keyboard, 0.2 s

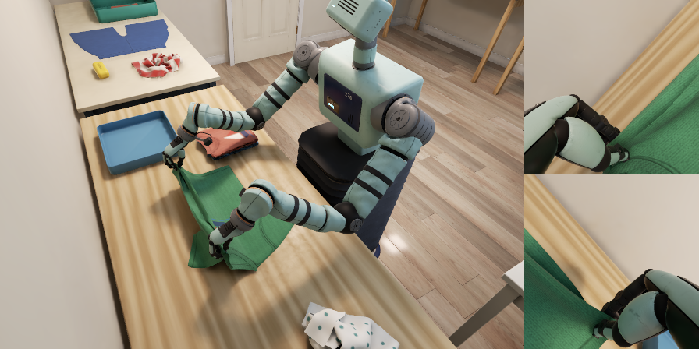R -285 760 820, -7 100 -4, -87 -8 -48, 1, tips 12 27 105, 18 40 105, 3 42 106. L -102 759 490, -7 100 -4, 87 8 48, 0, tips 12 -29 105, 18 -41 105, 3 -42 106. Base. Camera 851, 1 69 72, 100 -1 0

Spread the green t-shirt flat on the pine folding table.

R> r26 s3 k1 j1 x1 L> d1 r25 s2 k1 j1 x1
